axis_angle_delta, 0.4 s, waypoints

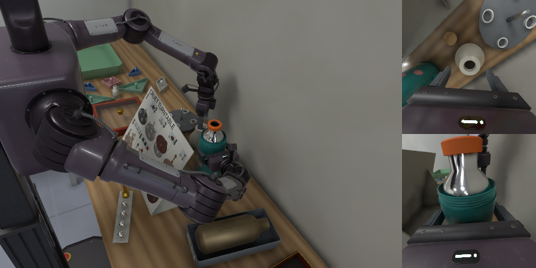R 562 7 921, 8 98 -17, 100 -8 0, 103. L 618 185 907, 0 0 -100, 68 73 0, 84. Base. Camera 81 -700 1697, 40 66 -64, 89 -46 8

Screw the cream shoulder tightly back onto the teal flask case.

right position: 0.0 0.1 0.0; rotation: -0.76 0.65 -0.03 0.1; gripper: 9.3
left position: 0.1 0.1 -3.1; rotation: 0.54 -0.16 -0.83 0.8
base: 0.0 0.0 0.0
